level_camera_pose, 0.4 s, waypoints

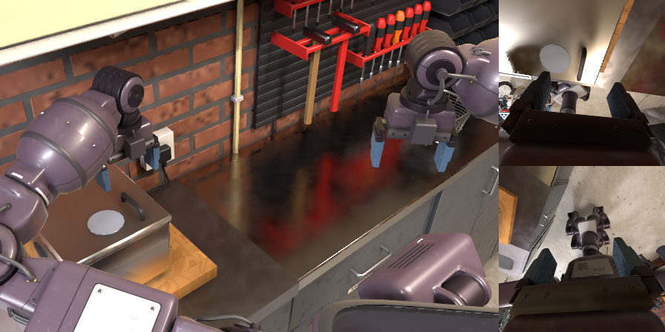R 280 533 739, 0 100 0, 100 0 -6, 94. L -201 658 840, 0 100 0, 75 0 66, 94. Camera 1848, 3 60 80, 100 -4 0
R570633435500600500600500494094 L450665460500600500575500566094

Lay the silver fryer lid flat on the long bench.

L447675464500600500575500566054
